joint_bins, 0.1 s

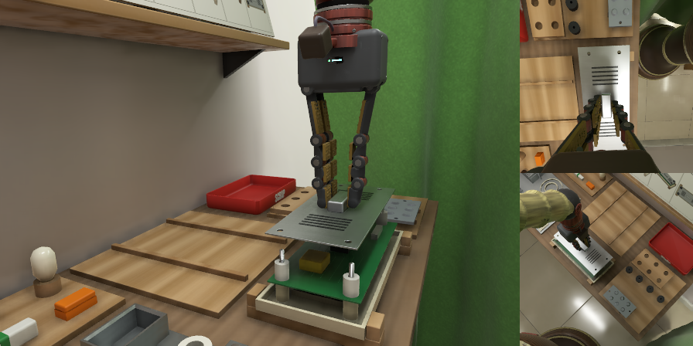R joints 18 13 36 94 0 37 110, 534 -164 933, -1 0 -100, -79 62 1, 19. Torso joints 255. Camera 705 248 1056, -16 -96 -22, -98 18 -3

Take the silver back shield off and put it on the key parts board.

137 130 127 125 128 130 120 21 128
